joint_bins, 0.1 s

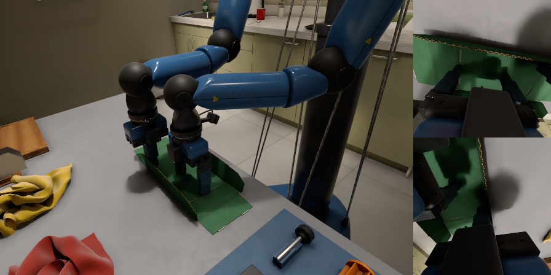R joints -14 20 75 0 -95 -77, 545 -98 826, 2 0 -100, 100 2 2, 0. L joints -25 17 78 0 -95 27, 496 17 814, 1 0 -100, 2 -100 0, 94. Torso joints 715. Base. Camera 721 437 1229, -47 -71 -53, -81 58 -6

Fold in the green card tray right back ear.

132 120 140 128 124 124 1 128 128 128 128 128 128 255 128 128 128 128
